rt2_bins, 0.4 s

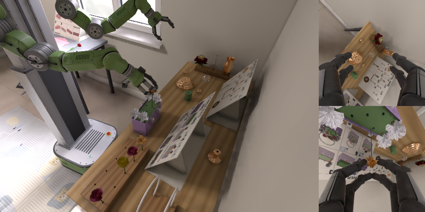R 635 56 996, 62 34 -71, -49 87 0, 20, tips 18 -18 145, 18 19 146, -18 6 142, -18 -6 142. L 511 538 1095, 53 41 -74, 58 46 67, 95, tips 18 56 147, 18 -55 147, -18 -55 147, -18 55 147. Base. Camera 909 -557 1535, -26 66 -70, 92 38 2

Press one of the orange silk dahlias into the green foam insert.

0 130 132 126 128 128 128 244 128 128 128 128 128 128 128 128 128 128 128 128 128 128 128 128 128 128 62 128 128 128 128 128 128 128 128 128 128 128 128 128 128 128
